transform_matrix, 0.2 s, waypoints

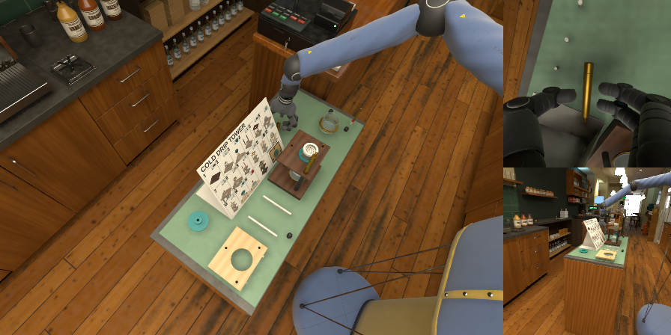R 846 -405 902, 0 0 -100, -92 -38 0, 32, tips 0 -28 159, 15 27 160, -15 27 160. Base. Camera 583 354 1910, 21 -43 -88, -83 -56 8
matrix: 0.383 -0.924 0.001 0.846 -0.924 -0.383 0.002 -0.405 -0.002 -0.001 -1.000 0.902; gripper: 0.032; thumb: 0.000 -0.028 0.159; index: 0.015 0.027 0.160; middle: -0.015 0.027 0.160
base: 0.000 0.000 0.000

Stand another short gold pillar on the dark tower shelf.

matrix: 0.383 -0.924 0.000 0.846 -0.924 -0.383 0.002 -0.405 -0.002 -0.001 -1.000 0.884; thumb: 0.000 -0.029 0.159; index: 0.015 0.026 0.160
